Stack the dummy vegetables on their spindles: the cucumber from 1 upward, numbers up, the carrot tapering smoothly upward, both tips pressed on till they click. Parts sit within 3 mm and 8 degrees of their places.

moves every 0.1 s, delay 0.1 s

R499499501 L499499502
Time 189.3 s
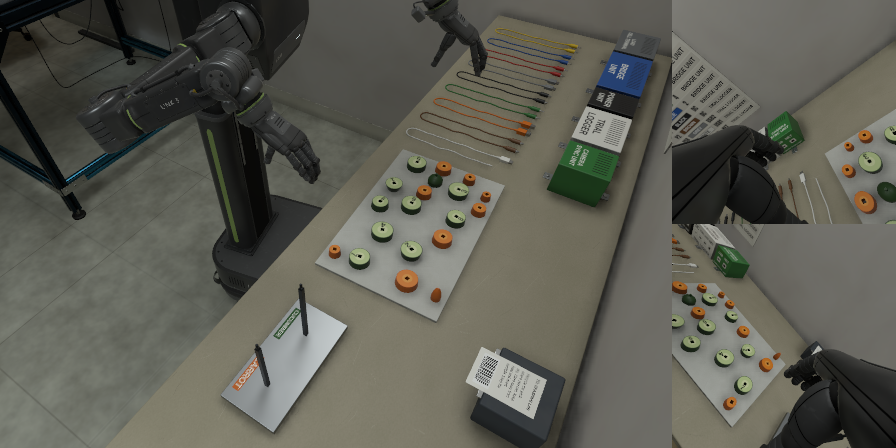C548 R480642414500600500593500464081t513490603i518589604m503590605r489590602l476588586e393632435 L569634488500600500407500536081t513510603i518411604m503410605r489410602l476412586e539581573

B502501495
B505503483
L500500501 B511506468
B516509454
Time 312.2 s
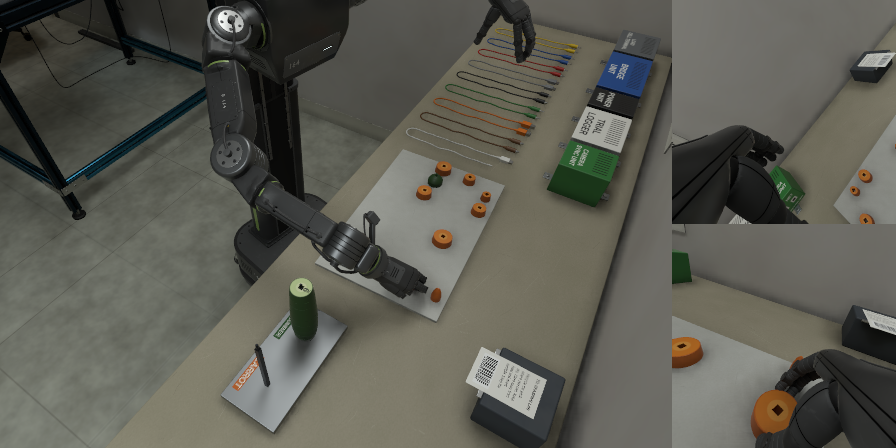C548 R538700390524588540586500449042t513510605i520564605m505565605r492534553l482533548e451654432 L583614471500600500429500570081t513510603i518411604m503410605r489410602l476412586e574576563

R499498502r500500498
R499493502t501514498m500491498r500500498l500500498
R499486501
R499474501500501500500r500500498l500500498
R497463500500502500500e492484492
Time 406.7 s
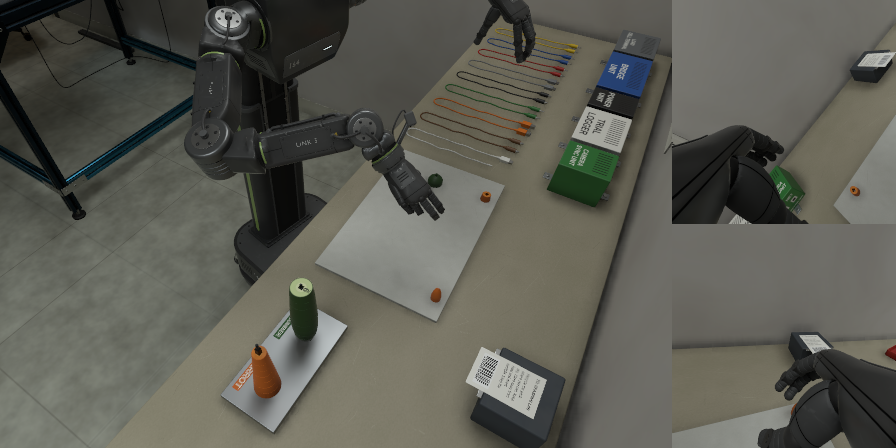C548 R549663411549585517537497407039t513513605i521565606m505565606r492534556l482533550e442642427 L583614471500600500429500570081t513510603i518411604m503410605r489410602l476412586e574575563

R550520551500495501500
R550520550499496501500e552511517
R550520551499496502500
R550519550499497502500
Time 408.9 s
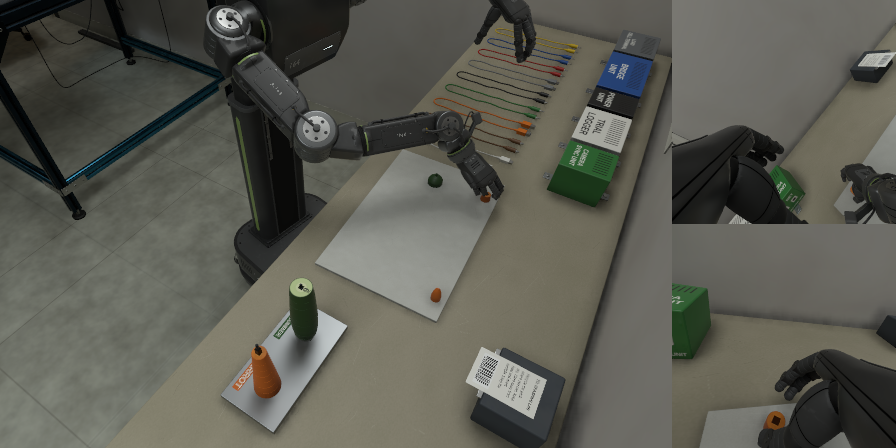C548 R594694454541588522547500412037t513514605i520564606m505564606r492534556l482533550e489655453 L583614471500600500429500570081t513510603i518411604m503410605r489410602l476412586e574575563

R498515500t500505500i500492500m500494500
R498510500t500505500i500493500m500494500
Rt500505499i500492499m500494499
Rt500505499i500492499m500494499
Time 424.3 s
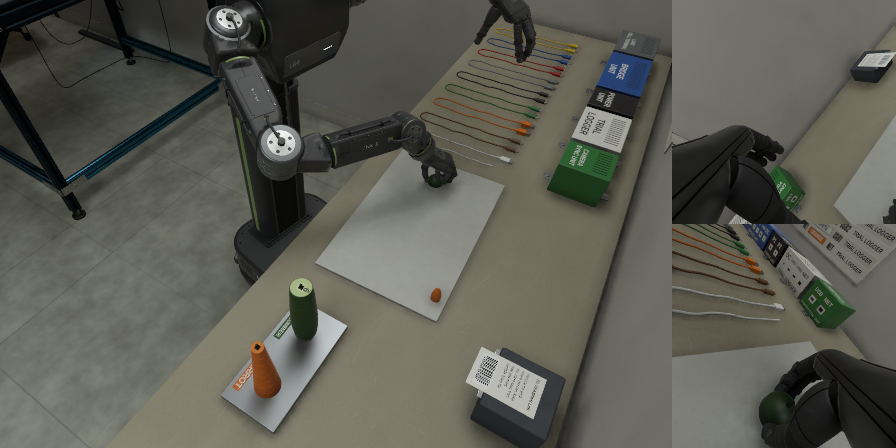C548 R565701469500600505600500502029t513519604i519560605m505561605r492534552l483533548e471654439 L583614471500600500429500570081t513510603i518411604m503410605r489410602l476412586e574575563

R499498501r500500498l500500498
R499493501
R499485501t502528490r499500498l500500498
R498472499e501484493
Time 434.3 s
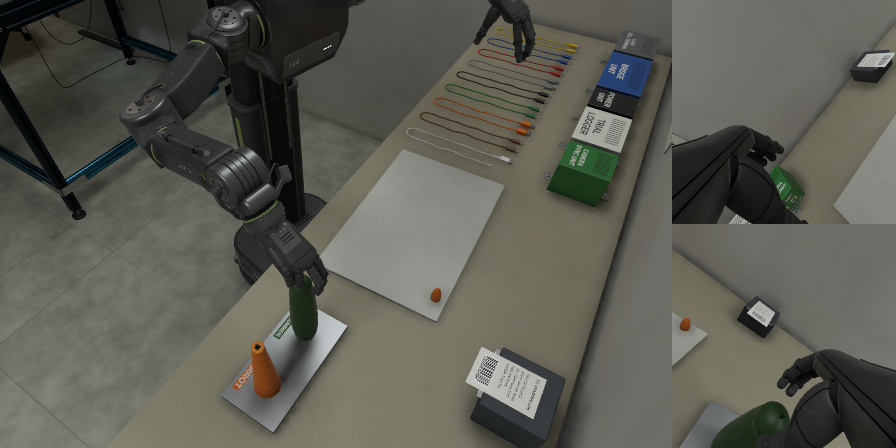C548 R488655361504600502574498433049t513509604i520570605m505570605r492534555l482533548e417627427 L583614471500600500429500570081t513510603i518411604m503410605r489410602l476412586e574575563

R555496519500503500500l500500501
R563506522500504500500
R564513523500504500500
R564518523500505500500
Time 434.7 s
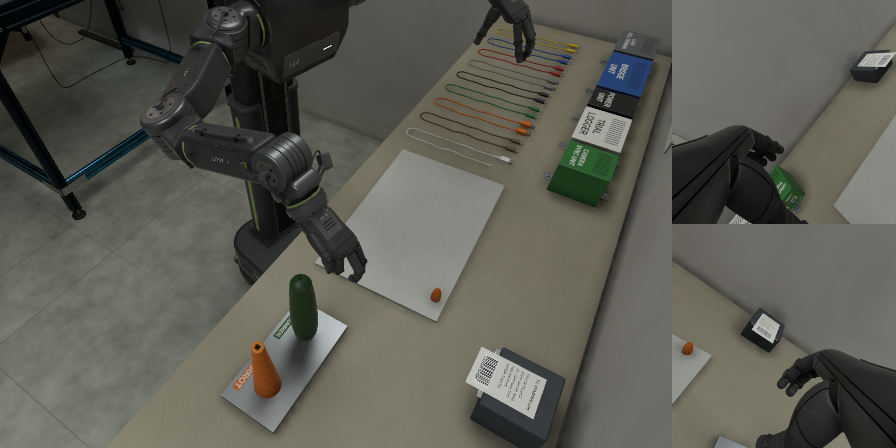C548 R506654366504600503572499430049t513509604i520570605m505570605r492534555l482533549e427627425 L583614471500600500429500570081t513510603i518411604m503410605r489410602l476412586e574575563

R563523523500505500500e546506499
R561527522500505500500e549508501
R560531522500505500500e549509504
R558534521500505500500
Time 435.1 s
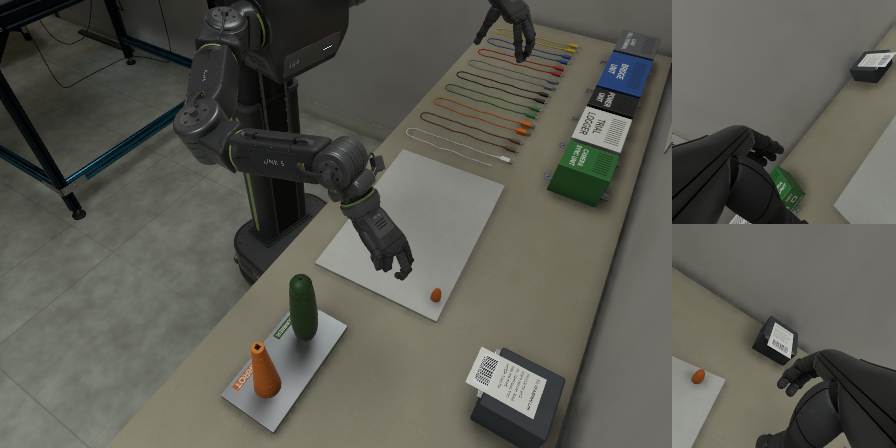C548 R526661372504600503568500427049t513509604i520570605m505570605r492534555l482533550e441629424 L583614471500600500429500570081t513510603i518411604m503410605r489410602l476412586e574575563

R556537520500504500500
R553541519499504500500
R548545518499504499500
R537549515499504499500
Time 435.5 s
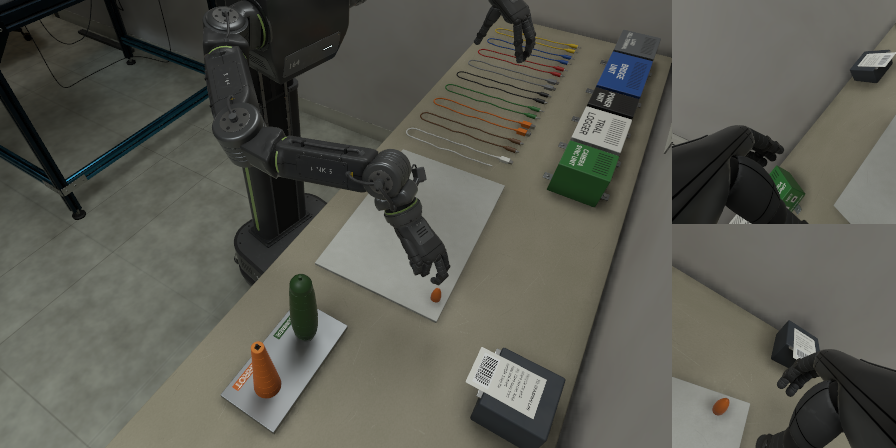C548 R544674378503600504564501423049t513509604i520570605m505570605r492534555l482533550e457633427 L583614471500600500429500570081t513510603i518411604m503410605r489410602l476412586e574575563

R526548511
R514543506
R506533503500501500500
R501521502
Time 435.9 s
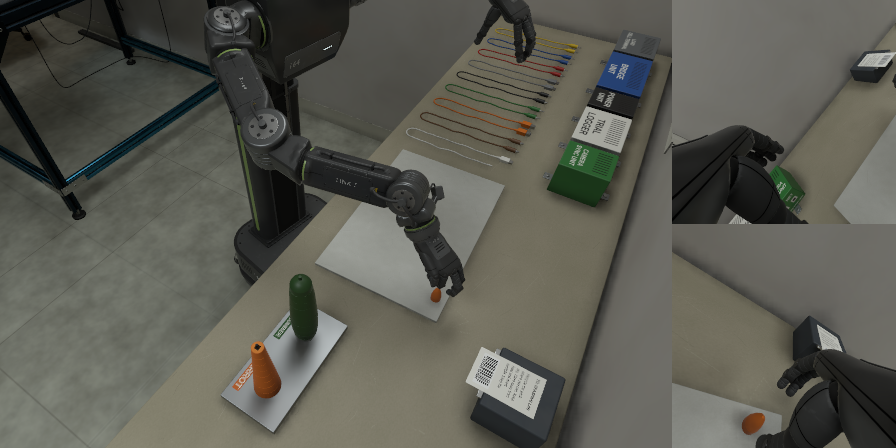C548 R552688381504600503562500422049t513509604i520570605m505570605r492534555l482533550e467640432 L583614471500600500429500570081t513510603i518411604m503410605r489410602l476412586e574575563

hold
hold
R499500501
hold
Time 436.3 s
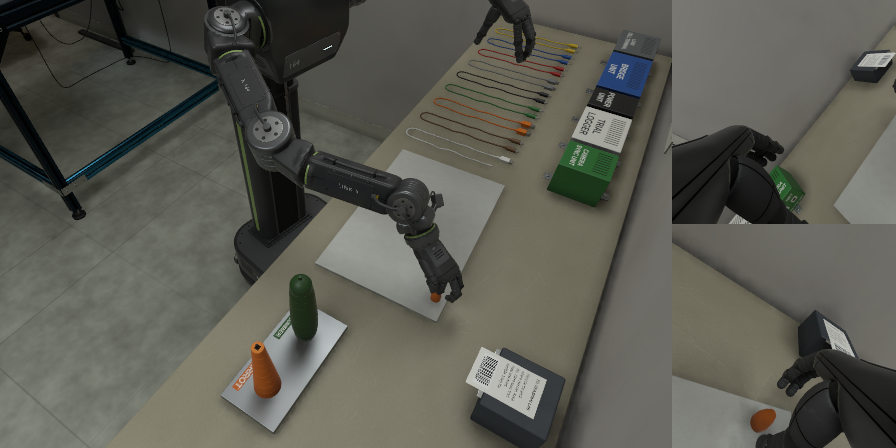C548 R553692381504600504562500421049t513509604i520570605m505570605r492534555l482533550e469642433 L583614471500600500429500570081t513510603i518411604m503410605r489410602l476412586e574575563

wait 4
R498499501
hold
hold
R499500501t500501500i500499500
R499507501t500505500i500495500m500495500
R499515502
R499517502t500505500i500495500m500495500
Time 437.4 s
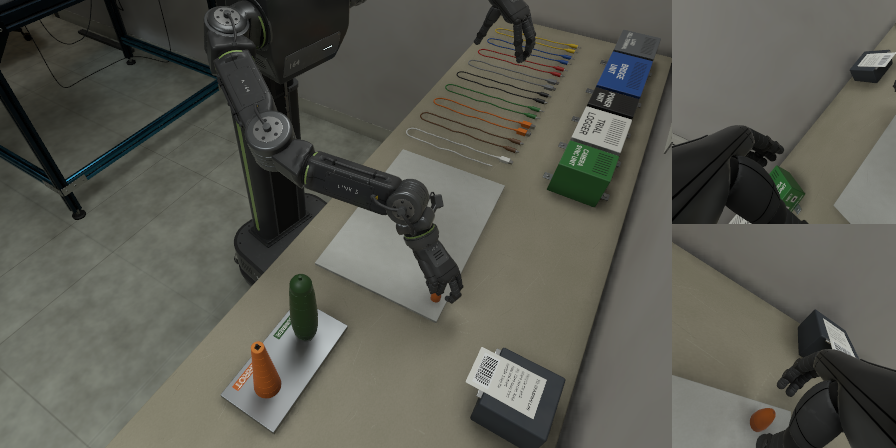C548 R552693381504600504562500421046t513510604i520568605m505569605r492534555l482533550e469642433 L583614471500600500429500570081t513510603i518411604m503410605r489410602l476412586e574575563

R499515502t500504500i500495500m500495500
R499509502t500504500m500495500
Rt500504500i500495500m500495500
Rt500504500i500496500m500495500
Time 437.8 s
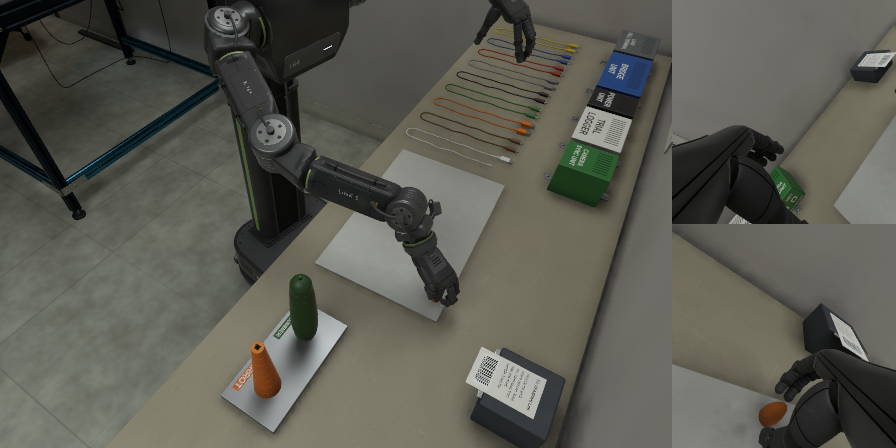C548 R552698381504600504562500421034t513515604i520562605m505562605r492534555l482533550e470644434 L583614471500600500429500570081t513510603i518411604m503410605r489410602l476412586e574575563

Rt500504500i500496500m500496500
Rt500504500i500496500m500496500
Rt500504500i500496500m500495500
R499499501t500505500i500496500
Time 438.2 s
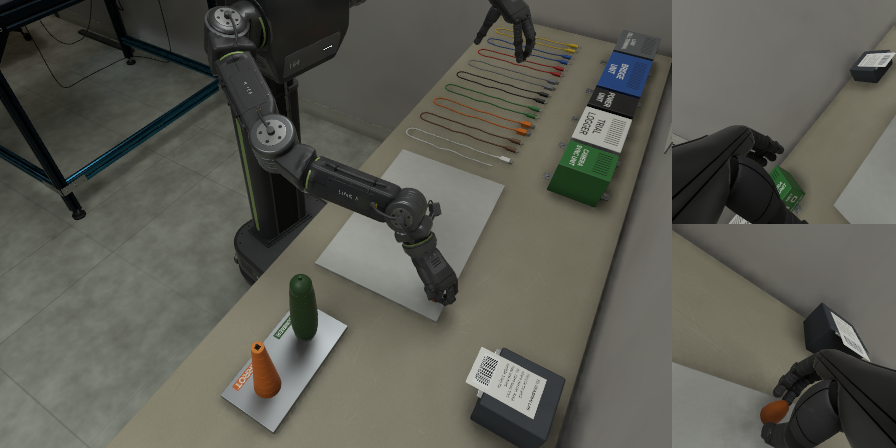C548 R552699381504600504562500421024t513520605i520557605m505556605r492534555l482533550e470645434 L583614471500600500429500570081t513510603i518411604m503410605r489410602l476412586e574575563

Rt500505500i500496500m500495500
Rt500505500i500496500m500495500
Rt500505500i500496500m500495500
Rt499500500i500495500m500501500
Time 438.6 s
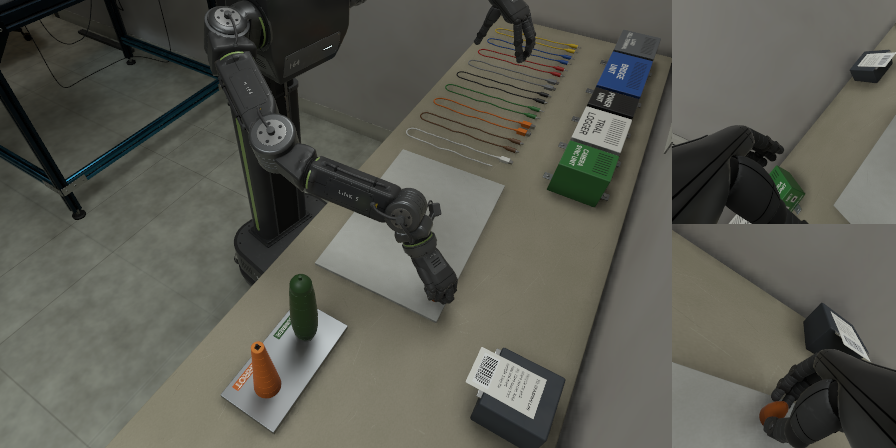C548 R552699381504600504562500421014t513525605i520552605m505551605r492534555l482533550e470645434 L583614471500600500429500570081t513510603i518411604m503410605r489410602l476412586e574575563

Ri500495500
Rt500506498i499499499m500497498
Rt502515495i499497498m500492497r500500498l501500499
Rt502516496i499496498l501500498
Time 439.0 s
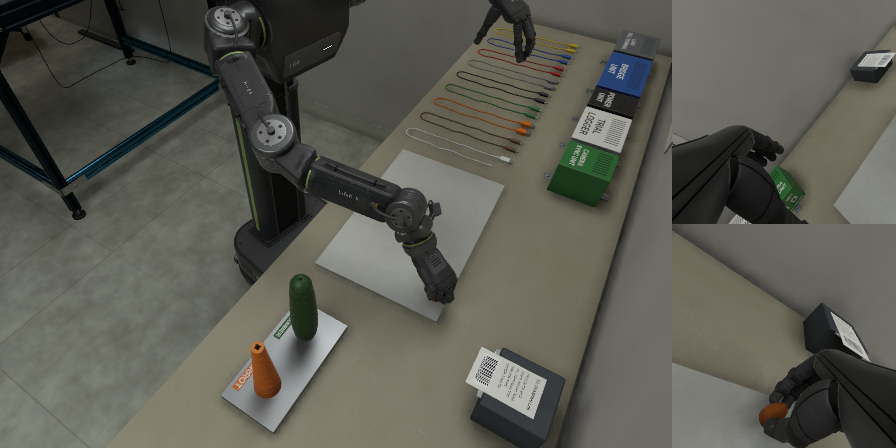C548 R552698381504600504562500421013t512524605i520548606m505551605r492534555l482533550e470644434 L583614471500600500429500570081t513510603i518411604m503410605r489410602l476412586e574575563

Rt502516495i499494498m499492497r500500497
Rt502516495m499491496l500500498
Ri498493498m499490496r500500498l500500498
Rr500500498
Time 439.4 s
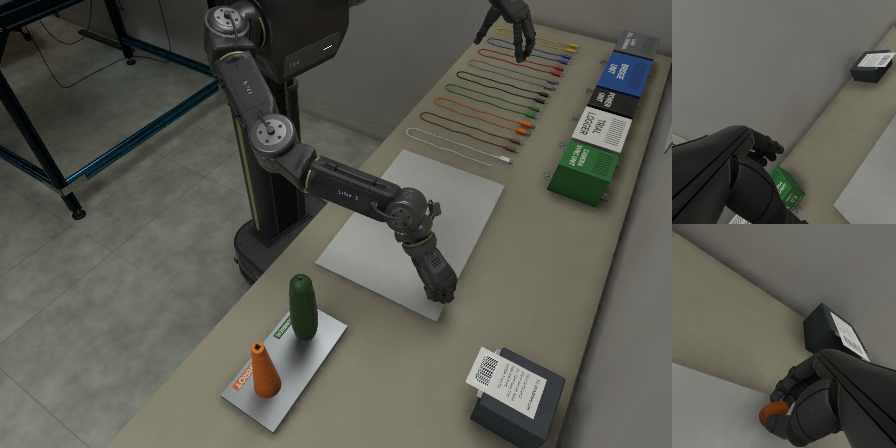C548 R552698381504600503562500421010t513527604i520549605m505551605r492534552l482533547e470644434 L583614471500600500429500570081t513510603i518411604m503410605r489410602l476412586e574575563

R499499501r500500498l500501498
R498495501t502517494i499492497m499489495r500500498
R498488501t502519493i499491496r500500498l500501498
R498475501t501515495i499493497m500491496r500501498
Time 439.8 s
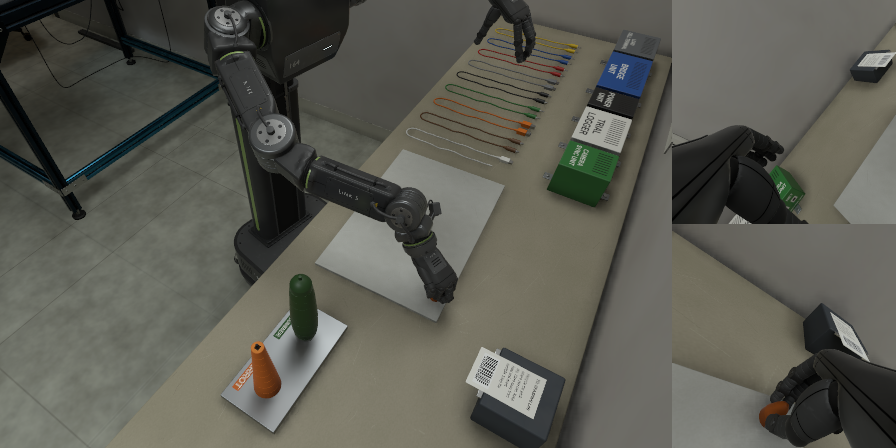C548 R552698381504600503562500421010t513527604i520549605m505551606r492533550l482534545e470644434 L583614471500600500429500570081t513510603i518411604m503410605r489410602l476412586e574575563

R497463500500501500500i499494498l500501498
R491451497499502499500i499495498e488479489
R482444492499504499500r499501499e479476487
R472443487498505497500t501516495i498494498m499490495e471477484
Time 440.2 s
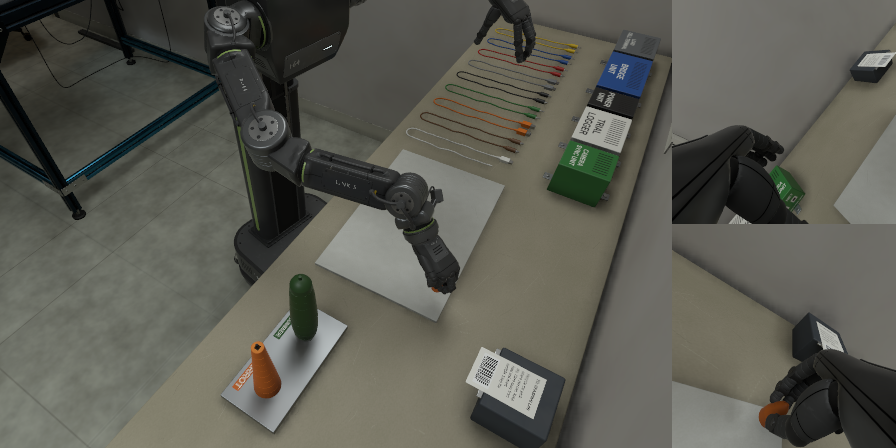C548 R551686380504600503561499421010t513527604i520548605m505551606r492534548l482535543e467641432 L583614471500600500429500570081t513510603i518411604m503410605r489410602l476412586e574575563

R463447482498506497500t502518494i498493498m499489495
R456451478497507496500t502519493i498492497m500488494r500501499
R452453475497507495500t502520492i498490496m500487493
R449455474497507494500
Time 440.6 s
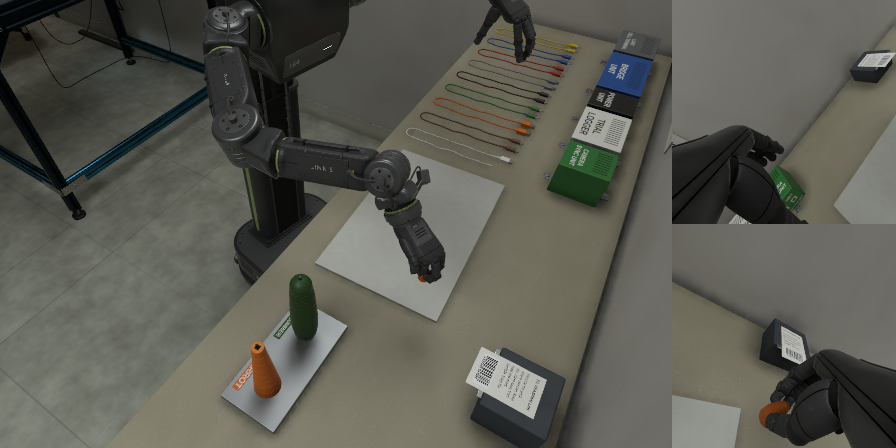C548 R540670374508600499555495417009t513528604i520549605m505551606r491535547l482535543e456634427 L583614471500600500429500570081t513510603i518411604m503410605r489410602l476412586e574575563

R447458473497507494500
R446462472497508495500
R445466471498509495500
R443471470499509496500t501516494i499492497m500488494e466488499
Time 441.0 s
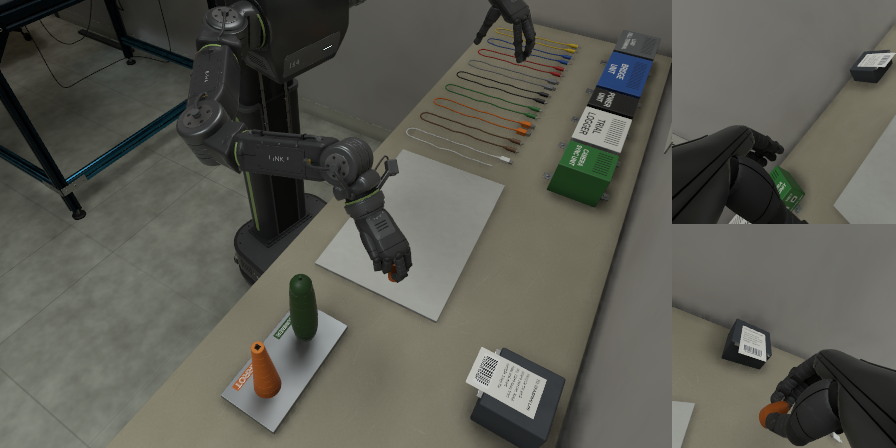C548 R523657365514599495547488413009t513528604i519549605m505551606r492536547l482535543e442630424 L583614471500600500429500570081t513510603i518411604m503410605r489410602l476412586e574575563

R442474469499510497500t500513496i500494498m500490495e469487500
R440479468501510500500
R440483467502511502500
R440488466505512504500t500516494m499489494
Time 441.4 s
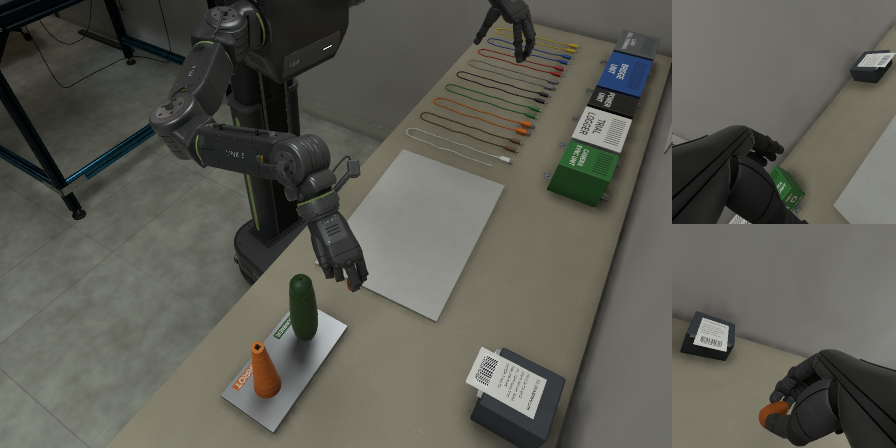C548 R505649355517598493537487408010t513527605i520548605m505551606r492536547l482535543e431626424 L583614471500600500429500570081t513510603i518411604m503410605r489410602l476412586e574575563

R440491466506512506500t501519493i498493497m499488494
R440495466506512507500t501521492i498492497m500487493
R441498467506512507500t501520492
R445503470504510506500
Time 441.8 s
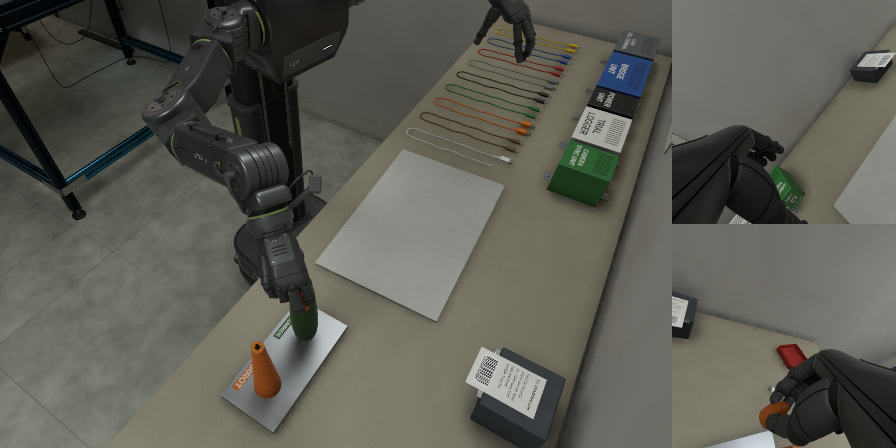C548 R485647343510599498526495403009t513528604i520548605m506551606r492536547l482535543e429623425 L583614470500600500429500570081t513510603i518411604m503410605r489410602l476412586e574575563

R453508475503508505500i498493497m498486493
R466513483
R480516490t504520493
R490512496
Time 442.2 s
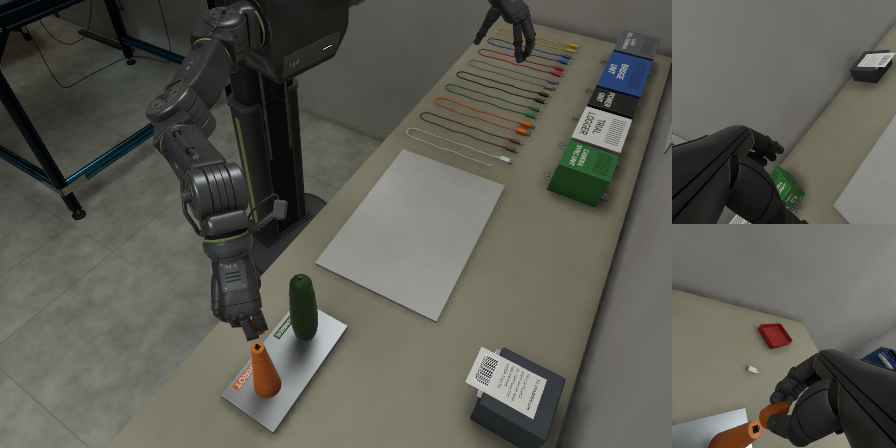C548 R471649335506600501518500402009t511528604i520547605m506551606r492536547l482535543e431621424 L583614470500600500429500570081t513510603i518411604m503410605r489410602l476412586e574575563

R496507500
hold
Rt502513495i499496498m499488494
R500499502
